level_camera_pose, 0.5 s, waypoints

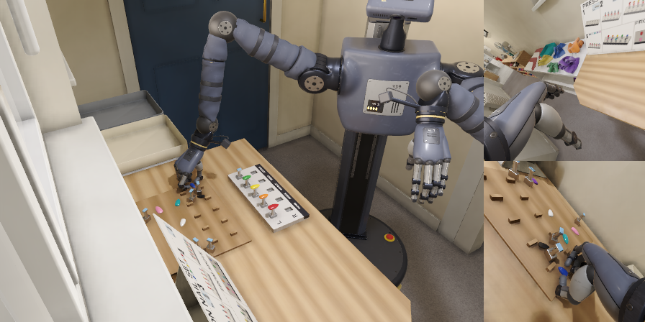R -187 870 1037, -2 100 -2, -65 -2 -76, 10, tips 17 29 106, 18 65 107, 6 43 74, -10 40 66, -22 39 59. L 391 597 720, 0 100 0, 18 0 98, 96, tips 15 12 123, 21 -106 124, 4 -106 125, -13 -107 122, -28 -104 102. Base. Camera 873, -1 59 81, 100 2 0
R453717509498600498435498424010t500500500i500500500m500500500r500500500l500500500 L598649430500600500518500598096t500500500i500500500m500500500r500500500l500500500 B500500500

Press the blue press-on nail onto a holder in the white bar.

R453718509499600498435498424002t500504500i500493500r500500499
